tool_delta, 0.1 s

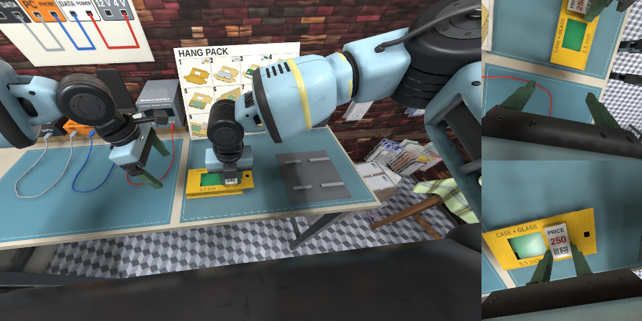R -28 409 248, 0 100 0, 99 0 11, 36. L -217 355 255, 21 98 2, 11 0 -99, 97. Base. Head -6 52. Camera 446, 0 79 62, 100 0 0

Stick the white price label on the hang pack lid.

R500499505500500500498 L500500500 B500500500
